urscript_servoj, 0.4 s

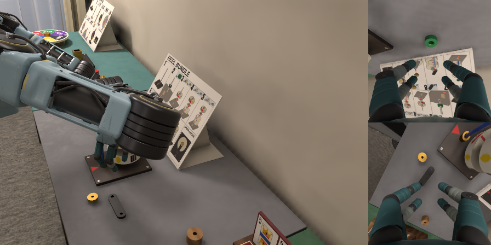R joints 67 62 -98 135 62 -78 53, 304 -182 165, -1 0 -100, 92 40 0, 32, tips 19 -24 131, 19 24 131, -19 24 131, -19 -24 131. L joints 57 45 -94 89 40 -22 -56, 556 132 93, 54 -41 -73, 60 80 0, 51, tips 18 34 131, 19 -34 131, -19 -34 131, -19 33 131. Torso joints 886. Base. Camera -70 -842 768, 59 61 -53, 74 -67 5
servoj([1.1713, 1.0778, -1.7094, 2.3537, 1.0864, -1.3678, 0.9242]) # right
rq_move(182) # right
set_thumb([0.019, -0.024, 0.131]) # right
set_index([0.019, 0.024, 0.131]) # right
set_middle([-0.019, 0.024, 0.131]) # right
set_ring([-0.019, -0.024, 0.131]) # right
servoj([0.9918, 0.7916, -1.6485, 1.5514, 0.6959, -0.3897, -0.9820]) # left
rq_move(139) # left
set_thumb([0.018, 0.034, 0.131]) # left
set_index([0.019, -0.034, 0.131]) # left
set_middle([-0.019, -0.034, 0.131]) # left
set_ring([-0.019, 0.033, 0.131]) # left
set_torso([0.886])
set_base([0.000, 0.000, 0.0000])

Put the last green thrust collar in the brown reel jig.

servoj([1.0562, 1.0955, -1.7297, 2.3045, 0.9679, -1.2952, 1.2172]) # right
rq_move(183) # right
set_index([0.019, 0.025, 0.130]) # right
servoj([0.8737, 0.6821, -1.5340, 1.4285, 0.5159, -0.4471, -0.8266]) # left
rq_move(138) # left
set_ring([-0.019, 0.034, 0.131]) # left
